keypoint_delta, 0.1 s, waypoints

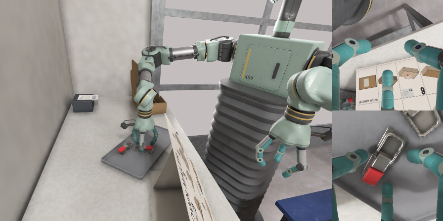R -61 519 685, 0 100 0, 9 0 100, 60, tips 0 -38 146, 32 19 146, -33 19 147. L 345 348 406, 0 100 0, 36 1 -93, 52, tips 0 34 147, 30 -17 147, -30 -17 147. Base. Camera 549, 4 44 90, 100 -8 0

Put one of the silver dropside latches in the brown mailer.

R500508500499500496499500505t500500500i500500500m500500499 L500500501501499495499499504t500500500i500500500m500500500 B500500500
